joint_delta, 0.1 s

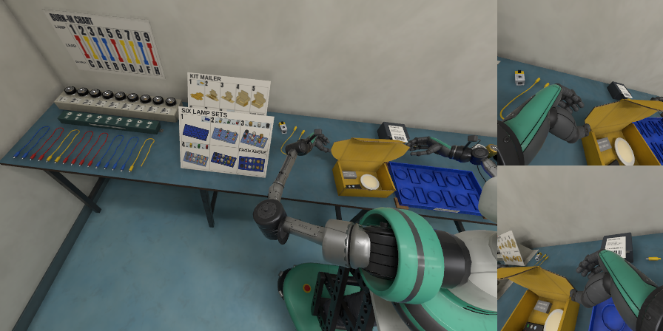R joints 44 46 -42 74 111 -45 11, 596 -179 973, -9 86 -50, 100 6 -8, 35, tips 15 22 124, 21 72 125, 4 72 125, -13 73 121, -27 74 109. L joints 31 56 -36 90 106 -33 22, 563 206 969, 5 -87 -50, -99 -10 7, 35, tips 15 -21 124, 20 -71 125, 4 -71 125, -13 -72 121, -27 -74 109. Torso joints 316. Base. Camera -142 527 1746, 58 2 -82, 10 -99 5

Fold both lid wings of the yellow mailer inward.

R488519476564448572581499t500500500i500500500l500499500 L525487472507450520558500t500500500i500499500m500501500r500500500l500500500 B500500500
